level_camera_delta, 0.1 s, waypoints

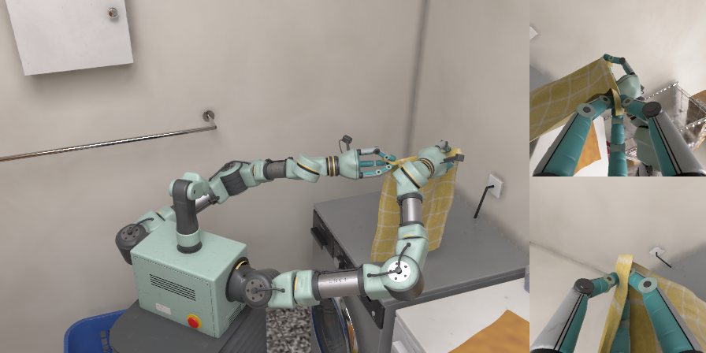R 520 771 1445, 64 9 77, -6 100 -6, 0, tips 0 -5 146, 10 0 149, 4 8 146. L 343 772 1396, 100 -8 -2, -8 -100 1, 0, tips 0 8 148, 4 -5 147, -6 -4 148. Camera 2064, -1 50 86, 100 2 0

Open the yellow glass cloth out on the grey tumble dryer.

R515501491499503500543t500526482i462484468m525476472 L510500485501504499541t500470480i468520470m534520468
